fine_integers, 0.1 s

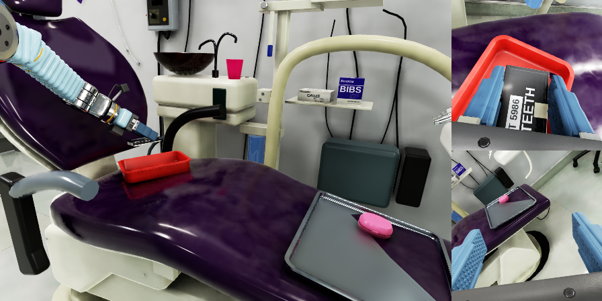R 336 -357 780, 84 48 -24, 37 -84 -39, 94. L 426 723 615, 77 25 -59, 40 -91 13, 48. Camera 390 -187 856, 29 91 -31, 95 -30 2
33596,-35747,78031,-21126,-1126,-14810,9400,42638,72280,61531,-26647,-6553,-13837,4787

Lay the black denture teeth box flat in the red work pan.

33604,-35743,78034,-21116,-1124,-14817,9400,43811,72999,58930,-26411,-6989,-13738,3591
